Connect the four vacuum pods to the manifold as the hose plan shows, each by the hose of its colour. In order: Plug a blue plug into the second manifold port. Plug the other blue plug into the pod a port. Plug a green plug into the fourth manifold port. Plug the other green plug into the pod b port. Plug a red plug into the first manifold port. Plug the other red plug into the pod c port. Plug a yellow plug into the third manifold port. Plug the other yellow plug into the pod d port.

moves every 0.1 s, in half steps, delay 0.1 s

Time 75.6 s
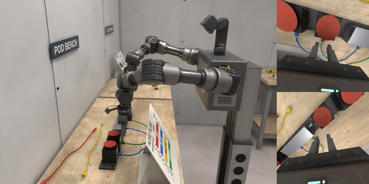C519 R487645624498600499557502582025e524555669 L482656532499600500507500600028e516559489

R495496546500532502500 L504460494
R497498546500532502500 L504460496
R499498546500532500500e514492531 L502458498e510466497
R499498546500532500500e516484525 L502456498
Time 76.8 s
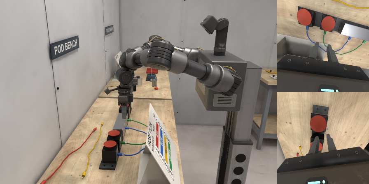C519 R484644653496600501597504525025e531556689 L483628529500600500507500600028e523541485

R495498542500532500500 L501458490
R494498540500532502500 L503458490
R494502540500530502500 L503456488e518468497
R493502543500532502500 L503456490e520460503
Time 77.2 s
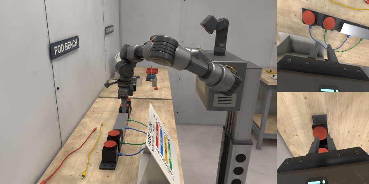C519 R482643662495600502600505501025e534556693 L483619526500600500507500600028e526536484

R493502543498532500500 L502456492e522458507
R493502543498532500500 L506458492
R491502545500532502500 L507460490
R489502543502532502500e506498508 L511464485
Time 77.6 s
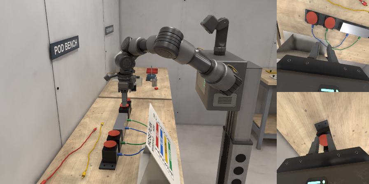C519 R481644671495600502597505478025e535558696 L484610524500600500507500600028e531528485

R491502543500532502500e504492504 L513464483
R492500541500530500500 L517466481
R493500545500532502500 L521468479e529470486
R493500545500532502500 L521470479e533464488
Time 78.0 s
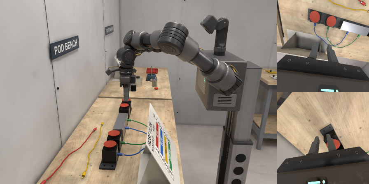C519 R479644679495600503590506458025e536558698 L486603522500600501507500600028e535524482

R491502545500532502500 L521470479
R489502543500532500500 L521470479
R488504539500532500500 L523472477
R488502533500528502500 L521476477
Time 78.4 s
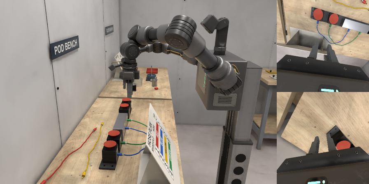C519 R476645690495600505576507435025e537560699 L491595517500600500507500600028e541518479

R488500529500522502500 L519482481
R491498521500516500500 L515488487
R495500514500512500500 L511490489
R498502508500508500500 L506494494
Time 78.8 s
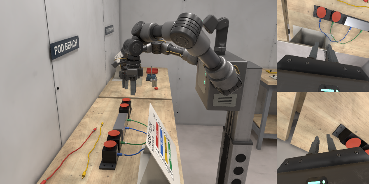C519 R474645696495600505564507423025e536561698 L495591512500600500507500600028e545516475

hold
hold
hold
B500500503
B500500512
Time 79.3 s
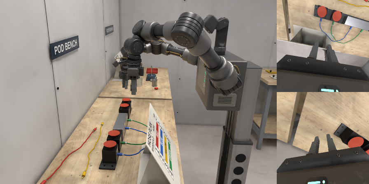C519 R473645697496600505561507421025e535562698 L496591512500600500507500600028e546515475

B500500525
R500498496 L502502494 B500500538
R498496492 L502502492 B500500549
B500500558
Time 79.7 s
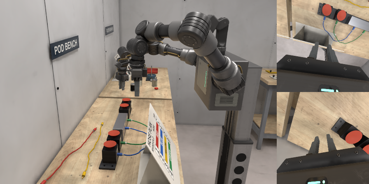C519 R466645686495600504566507425025e527562691 L501591503500600500500500600028e553515469

R500498496 L502500496 B500500566
B500500571
B500500573
L502498500 B500500575
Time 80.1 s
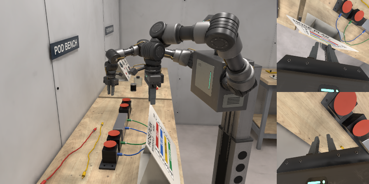C519 R448645652494600504580507440025e507562669 L518591479500600500481500598028e576515457

R501500498 B500500572
B500500569
B500500562
B500500555
